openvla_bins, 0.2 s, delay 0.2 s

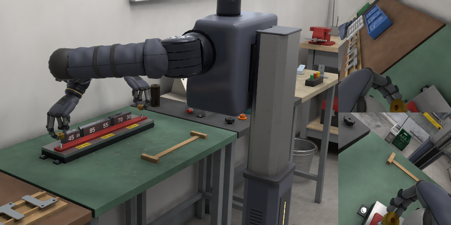R -113 -30 2034, -2 95 31, 79 20 -58, 23, tips 15 26 124, 24 63 125, 6 64 125, -10 43 56, -22 42 51. L -373 72 1706, -1 95 31, 60 -24 76, 23, tips 15 -26 124, 24 -64 125, 6 -64 125, -10 -43 56, -22 -41 51. Base. Camera 689, 1 -95 -31

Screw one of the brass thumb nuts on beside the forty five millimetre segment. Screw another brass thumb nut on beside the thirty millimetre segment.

129 130 129 128 128 128 21 129 128 128 128 128 128 128 128 128 128 128 128 128 128 128 128 130 129 128 128 128 22 128 128 128 128 128 128 128 128 128 128 128 128 128 128 128 128 128 128
